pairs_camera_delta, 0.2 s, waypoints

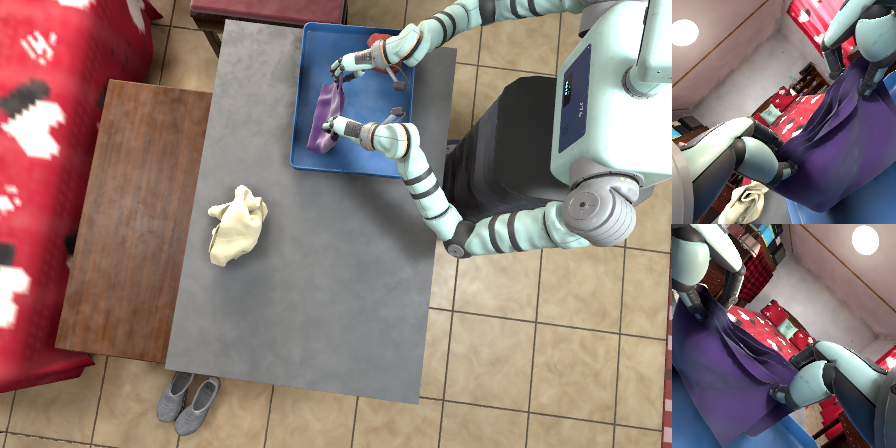R 11 -366 1141, -41 18 89, -91 -6 -40, 1, tips 14 33 104, 18 46 105, 4 46 105. L -6 -237 1127, -37 -8 93, 88 28 38, 1, tips 13 -34 103, 17 -47 104, 4 -47 105. Base. Camera 2034, 0 -12 -99

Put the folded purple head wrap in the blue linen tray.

R: position x=+18 y=+5 z=+13 rotation rx=-0.5 ry=+1.0 rz=-0.1 grip=-1 thumb thumb_x=+1 thumb_y=+10 thumb_z=-3 index index_x=-1 index_y=-8 index_z=-3 middle middle_x=-1 middle_y=-4 middle_z=-2 | L: position x=+18 y=+4 z=+13 rotation rx=+0.0 ry=+1.0 rz=-0.1 grip=-1 thumb thumb_x=+0 thumb_y=-8 thumb_z=-3 index index_x=-1 index_y=+6 index_z=-2 middle middle_x=+0 middle_y=+3 middle_z=-2 | base forward=+0 left=+0 turn_left=+0.0
